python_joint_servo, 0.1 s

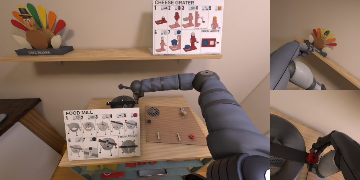R joints 99 43 -111 100 56 -76 99, 606 -246 175, 0 2 -100, 83 -55 -1, 21, tips 14 27 124, 24 64 125, 5 63 125, -10 42 56, -22 42 51. L joints 17 46 55 140 83 -75 80, 372 328 551, 59 -80 -10, -78 -53 -34, 96, tips 15 12 123, 21 -106 124, 4 -106 125, -13 -107 122, -28 -104 102. Torso joints 799. Base. Camera 131 -35 647, 75 -31 -58, -39 -92 0
right.servo_j([1.726, 0.750, -1.933, 1.737, 0.985, -1.329, 1.720])
right.gripper.move(0.021)
right.move_thumb(0.014, 0.027, 0.124)
right.move_index(0.024, 0.064, 0.125)
right.move_middle(0.005, 0.063, 0.125)
right.move_ring(-0.010, 0.042, 0.056)
right.move_little(-0.022, 0.042, 0.051)
left.servo_j([0.292, 0.807, 0.960, 2.444, 1.444, -1.304, 1.390])
left.gripper.move(0.096)
left.move_thumb(0.015, 0.012, 0.123)
left.move_index(0.021, -0.106, 0.124)
left.move_middle(0.004, -0.106, 0.125)
left.move_ring(-0.013, -0.107, 0.122)
left.move_little(-0.028, -0.104, 0.102)
torso.move(0.799)
base.move(0.000, 0.000, 0.000)

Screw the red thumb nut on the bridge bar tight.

right.servo_j([1.693, 0.584, -1.900, 1.555, 1.114, -1.627, 2.092])
right.gripper.move(0.006)
right.move_thumb(0.017, 0.040, 0.121)
right.move_index(0.023, 0.057, 0.123)
right.move_middle(0.005, 0.056, 0.122)
right.move_ring(-0.011, 0.042, 0.056)
right.move_little(-0.021, 0.042, 0.051)
left.servo_j([0.294, 0.811, 0.955, 2.441, 1.441, -1.301, 1.391])
torso.move(0.798)
